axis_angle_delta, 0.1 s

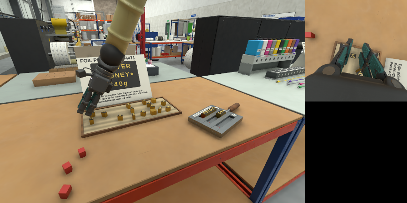R 779 9 942, 15 52 -84, 96 -27 0, 29. Base. Camera 225 105 1210, 72 -55 -43, -61 -80 0

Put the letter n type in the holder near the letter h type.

position: 0.0 0.0 -0.3; rotation: 0.46 -0.76 -0.47 0.1
base: 0.0 0.0 0.0
